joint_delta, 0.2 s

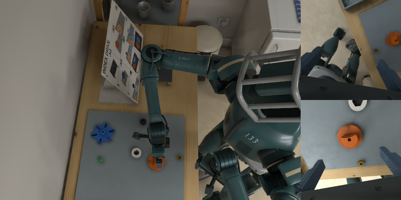R joints 92 33 -97 111 -86 80 -84, 391 -78 127, -5 8 -100, -31 -95 -6, 110. L joints 115 41 -82 132 -60 94 -56, 273 117 289, 0 0 -100, 50 -87 0, 110. Torso joints 432. Base. Camera 606 316 1460, -18 -42 -89, -94 34 3

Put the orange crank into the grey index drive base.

R531469455496486488521500 L503500498500502499499500 B500500500
